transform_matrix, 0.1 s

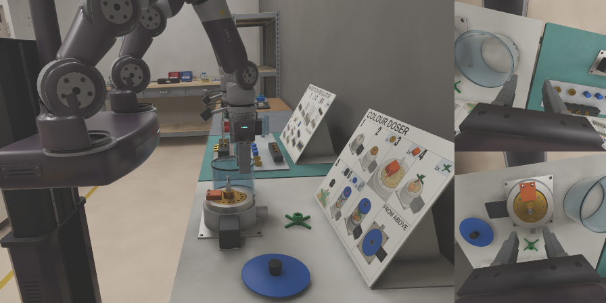R 372 5 163, -1 -1 -100, -7 100 -1, 50. L 353 303 161, 1 0 -100, 0 100 0, 52. Base. Camera 350 -812 443, -2 96 -29, 100 1 -5
right matrix: -0.998 -0.069 -0.011 0.372 -0.069 0.998 -0.008 0.005 0.012 -0.007 -1.000 0.163; gripper: 0.050
left matrix: -1.000 0.003 0.008 0.353 0.003 1.000 0.002 0.303 -0.008 0.002 -1.000 0.161; gripper: 0.052
base: 0.000 0.000 0.000

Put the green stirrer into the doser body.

right matrix: -0.996 -0.086 -0.012 0.423 -0.086 0.996 -0.009 0.000 0.013 -0.008 -1.000 0.146
left matrix: -1.000 0.003 0.007 0.354 0.003 1.000 0.003 0.303 -0.007 0.003 -1.000 0.160
